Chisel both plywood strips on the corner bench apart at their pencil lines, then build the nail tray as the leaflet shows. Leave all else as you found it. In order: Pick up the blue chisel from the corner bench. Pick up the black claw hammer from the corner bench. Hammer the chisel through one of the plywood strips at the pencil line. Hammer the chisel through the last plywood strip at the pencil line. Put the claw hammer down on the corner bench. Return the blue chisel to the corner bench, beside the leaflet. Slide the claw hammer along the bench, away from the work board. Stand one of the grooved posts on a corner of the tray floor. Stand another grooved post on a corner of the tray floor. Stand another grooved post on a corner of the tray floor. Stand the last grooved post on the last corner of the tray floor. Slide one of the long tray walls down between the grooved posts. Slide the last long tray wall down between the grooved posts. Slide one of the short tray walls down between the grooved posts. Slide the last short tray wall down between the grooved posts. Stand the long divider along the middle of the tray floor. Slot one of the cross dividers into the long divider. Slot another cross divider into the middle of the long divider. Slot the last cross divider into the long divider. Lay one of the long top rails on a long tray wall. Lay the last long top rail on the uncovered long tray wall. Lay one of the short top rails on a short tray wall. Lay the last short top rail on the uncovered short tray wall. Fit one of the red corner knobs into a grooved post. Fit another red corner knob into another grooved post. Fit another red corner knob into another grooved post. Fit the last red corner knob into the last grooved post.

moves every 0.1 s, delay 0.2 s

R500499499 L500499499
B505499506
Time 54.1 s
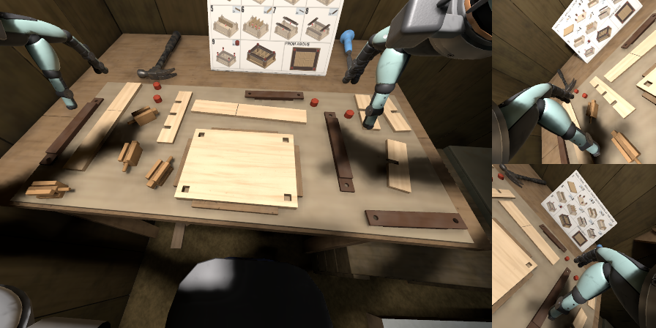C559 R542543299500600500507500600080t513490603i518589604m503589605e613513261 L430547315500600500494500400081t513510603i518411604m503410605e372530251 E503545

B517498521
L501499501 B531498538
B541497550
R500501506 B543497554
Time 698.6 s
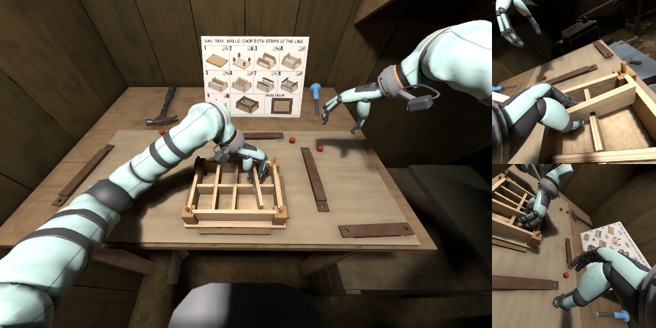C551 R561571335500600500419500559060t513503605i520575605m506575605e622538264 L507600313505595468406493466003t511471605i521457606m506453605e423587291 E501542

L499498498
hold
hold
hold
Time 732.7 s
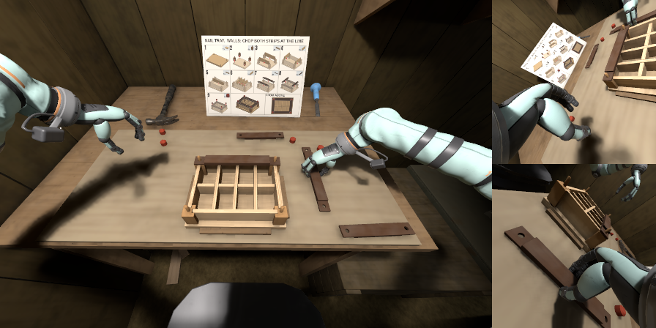C551 R555611325500600500400500501027t513518605i518558606m503558606e620561268 L432571320500600500449500414040t513487605i518434606m503435605e376571260 E501542

Rt501516496
Rt501516496i499489497m501494498
hold
hold
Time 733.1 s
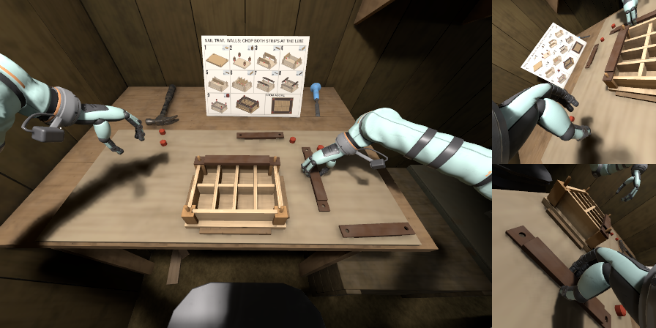C551 R555611325500600500400500501025t513520604i517557605m503558605e620561268 L432571320500600500449500414040t513487605i518434606m503435605e376571260 E501542

R500492499
R499483498
R494472496499502499500
R487463494497504498500
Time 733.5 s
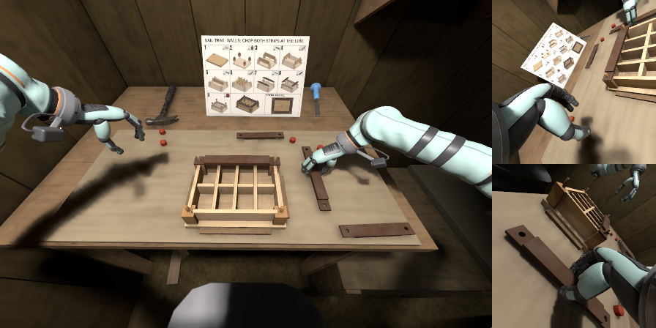C551 R555608325500600500400500501025t513520604i517557605m504558605e620559268 L432571320500600500449500414040t513487605i518434606m503435605e376571260 E501542

R477461491494507496500
R468462489492509495500
R463464488492510495500e482474521
R462467486491511494500
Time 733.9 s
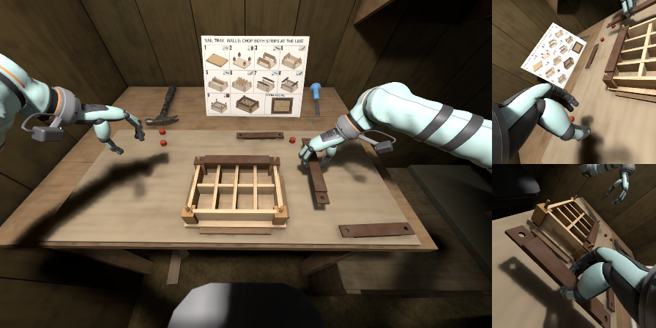C551 R545592321505600492401506511025t513520604i517557605m504558605e617550273 L432571320500600500449500414040t513487605i518434606m503435605e376571260 E501542

R462470485491512494500
R463475484493513494500
R465483482495514493500
R468489481496516493500
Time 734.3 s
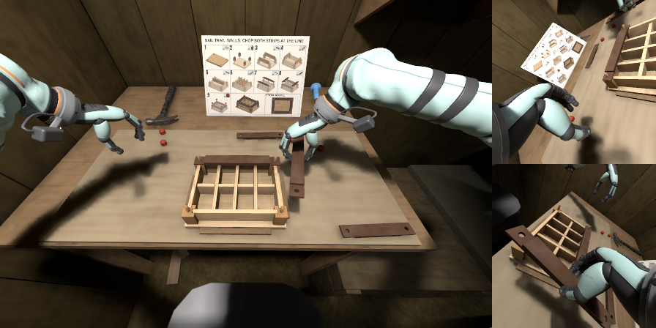C551 R527579314513596477407520529025t513520604i517557605m504558605e608539282 L432571319500600500449500414040t513487605i518434606m503435605e376571260 E501542

R469494480497516493500
R470498479498516493500
R472501480499517493500
R474502481500517493500
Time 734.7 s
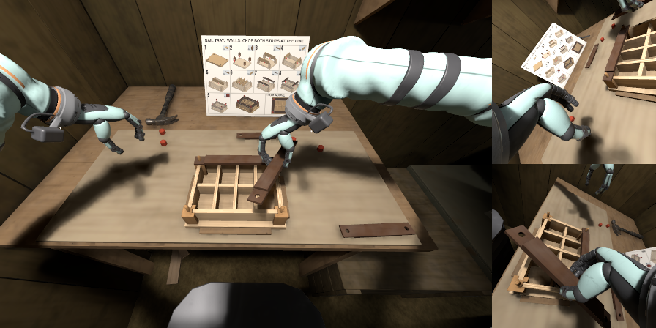C551 R515577306517594470417531547025t513520604i517557605m504558605e597530288 L432571319500600500449500414040t513487605i518434606m503435605e376571260 E501542

R478502481502516495500
R482502483504517496500
R485503484506517496500
R486504484506517497500
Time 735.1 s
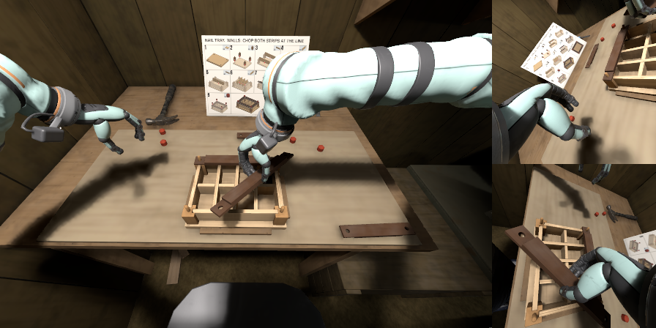C551 R505579299518593467435536567025t513520604i517557605m504558605e586521291 L432571319500600500449500414040t513487605i518434606m503435605e376571260 E501542

R486504484506517497500
R487503485506517497500
R490500487507516499500
R493497490509516501500
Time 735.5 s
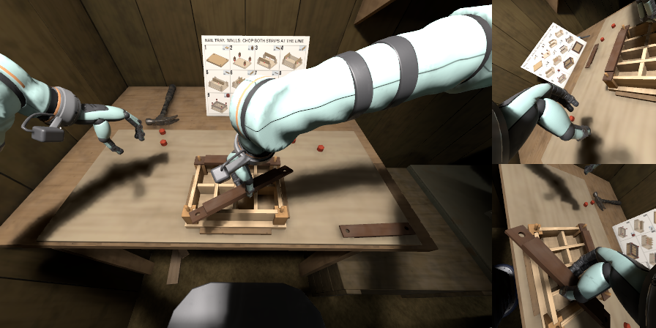C551 R498581293515595472457532584025t513520604i517557605m504558605e574511290 L432571320500600500449500414040t513487605i518434606m503435605e376571260 E501542

R496495492510515502500
R498495493510515503500
R498497494511515504500
R498499494511514503500
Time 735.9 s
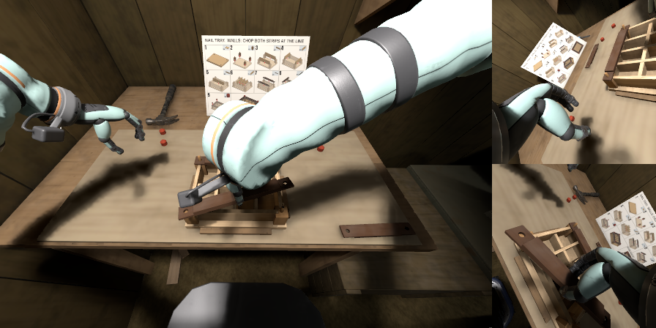C551 R495580290506599485481516597025t513520604i517557605m504558605e565502286 L432571320500600500449500414040t513487605i518434606m503435605e376571261 E501542

R498501494510513503500
R498503494508512503500
R499508496506509502500
R500511497504505501500
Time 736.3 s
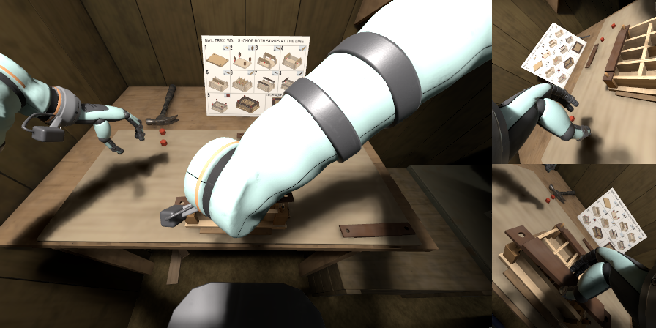C551 R494582288501600497497503600025t513520604i517557605m504558605e554495281 L432571320500600500449500414040t513487605i518434606m503435605e376571261 E501542

R501509498
R502506499
hold
hold
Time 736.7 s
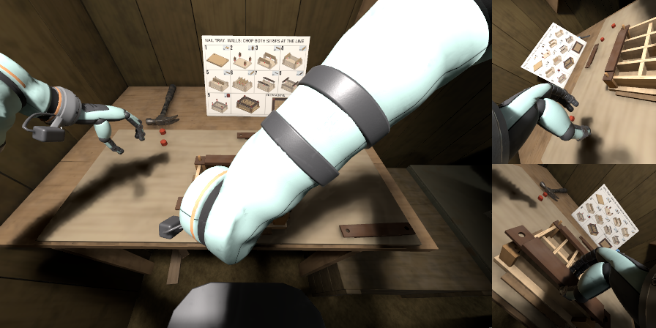C551 R494586288500600500502500600025t513520604i517557605m504558605e549496281 L432571320500600500449500414040t513487605i518434606m503435605e376571261 E501542

hold
R500500499500500499500
R501502500
R501502500500500499500
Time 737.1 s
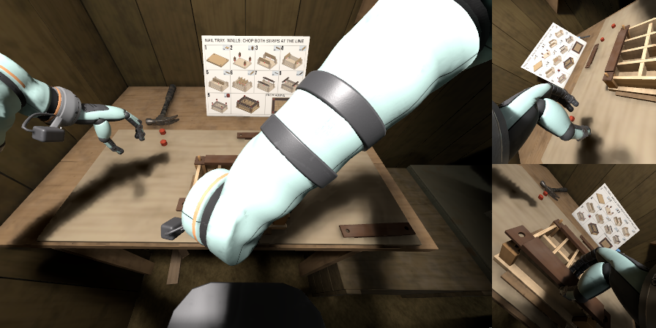C551 R493587288500600500502500600025t513520604i517557605m504558605e548496281 L432571320500600500449500414040t513487605i518434606m503435605e376571261 E501542

R501502500
hold
hold
hold
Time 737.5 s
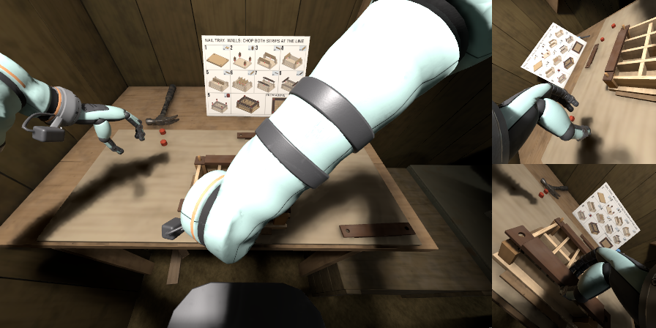C551 R494588288501600500502500600025t513520604i517557605m504558605e548497282 L432571320500600500449500414040t513487605i518434606m503435605e376571261 E501542

hold
hold
R502498499
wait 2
R501499498
Rt502517496i500490498m499494498
hold
